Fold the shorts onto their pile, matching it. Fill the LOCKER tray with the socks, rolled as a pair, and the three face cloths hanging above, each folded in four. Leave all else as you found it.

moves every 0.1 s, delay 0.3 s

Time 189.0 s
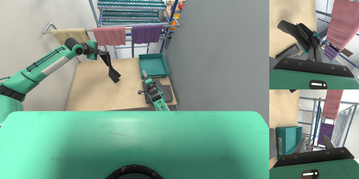C563 R518648362473513595468405504060e571654225 L442621390545568558522429567005e357591287 E500562

hold
R501499499500499500500
hold
hold
R501499499 L501499499500500501500
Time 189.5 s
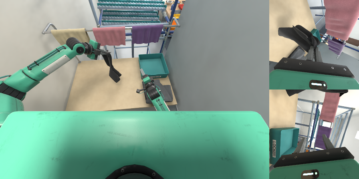C563 R514645364470510595465406499060e572654229 L444620391548567557540426554005e358590289 E500562

hold
hold
R501498499
R501498499
hold
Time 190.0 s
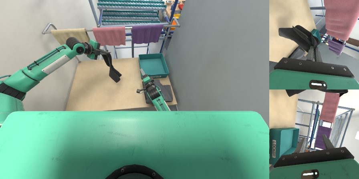C563 R514645364469511594465407499060e573654230 L444620391547567557540426554005e358590289 E500562

hold
hold
hold
hold
hold
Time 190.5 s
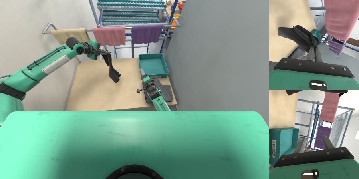C563 R514645364469511594465407499060e573654230 L444620391547567557540426554005e358590289 E500562

hold
hold
hold
hold
hold
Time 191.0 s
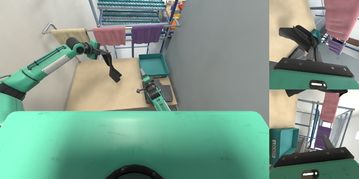C563 R514645364469511594465407499060e573654230 L444620391547567557540426554005e358590289 E500562

hold
hold
hold
hold
hold
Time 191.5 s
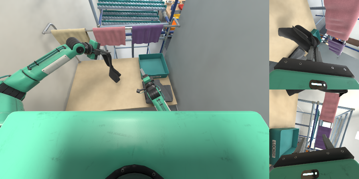C563 R514645364469511594465407499060e573654230 L444620391547567557540426554005e358590289 E500562

hold
hold
hold
hold
hold
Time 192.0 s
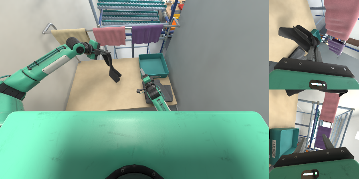C563 R514645364469511594465407499060e573654230 L444620391547567557540426554005e358590289 E500562

hold
R500498499502500498500
R500496501504500494500
R499495503506500490500
R498493504508499486500
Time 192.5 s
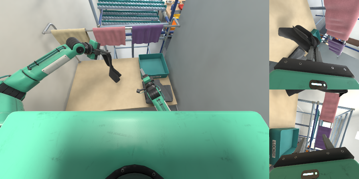C563 R514645364469510594464407499060e573654230 L444620391547567557540426554005e358590289 E500562

R497491505510499482500
R495488506513499478500
R493485506515499475500
R491484506517499471500
R489483506520499468500
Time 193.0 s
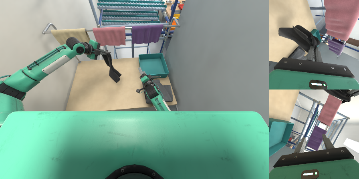C563 R512641367470505595442420485060e573654233 L444620391547567557540426554005e358590289 E500562

R486482505522499465500
R484480505523499463500e504499522
R482481504524500461500e507498524
R479481502526501459500e505497523 L502498499
R477483500528501457500
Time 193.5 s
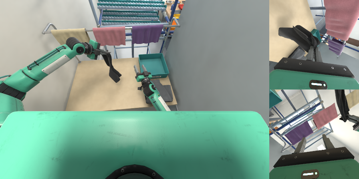C563 R507634370467491594411468466060e573654240 L444620391547567557540426554005e358590289 E500562

R476486499529501457500
R475487498530501457500
R474490498530502457500e503495523
R475493497530502457500e501495522
R475496497531503458500e503494522
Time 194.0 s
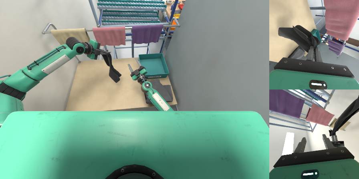C563 R493624372454475585426564478060e576652252 L444620391547567557540426554005e358590289 E500562

R477499497531503459500e504493523
R479502498530503461500e505493522
R482504498529503464500e505493521
R485506499528503466500e505492520
R488506500526502468500e504492518
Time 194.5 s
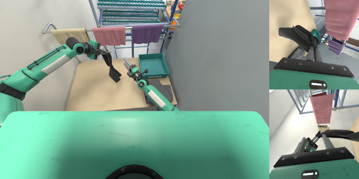C563 R479622371437474573496595530060e577650262 L444620390547567557540426554005e358590289 E500562

R490506501523502471500e503493517
R492506501522503475500
R493505501520502478500
R495504501516502482500
R497503501513501485500
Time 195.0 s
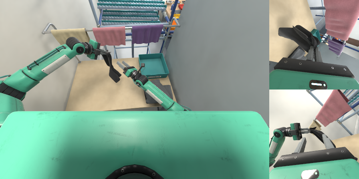C563 R472626372428481566544561565060e579647271 L444620390547567557540426554005e358590289 E500562

R498503500510501489500
R500501501506501493500
R501499500503500497500
hold
R501499498500500500500
